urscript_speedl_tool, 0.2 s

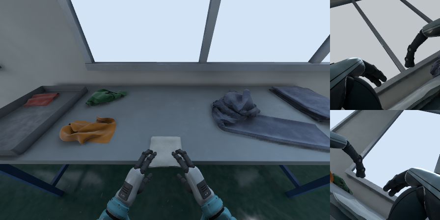R 48 436 187, -48 51 72, -16 -85 50, 84, tips 15 -3 124, 22 96 125, 4 96 125. L -53 436 188, 45 49 75, -14 87 -48, 83, tips 15 2 124, 21 -96 125, 4 -96 125. Base. Head 0 40. Camera 468, 0 64 77, 100 0 0

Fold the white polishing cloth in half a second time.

speedl(in_tool([-0.016, -0.056, 0.051, -0.07, -0.15, 0.03]), a=5) # right
rq_move(32) # right
set_thumb([0.000, 0.000, 0.000]) # right
set_index([0.000, 0.000, 0.000]) # right
set_middle([0.000, 0.000, 0.000]) # right
speedl(in_tool([-0.009, 0.057, 0.056, 0.01, -0.02, 0.00]), a=5) # left
rq_move(35) # left
set_thumb([0.000, 0.000, 0.000]) # left
set_index([0.000, 0.000, 0.000]) # left
set_middle([0.000, 0.000, 0.000]) # left
set_base([0.000, 0.000, 0.00])
set_head([0.00, 0.00])
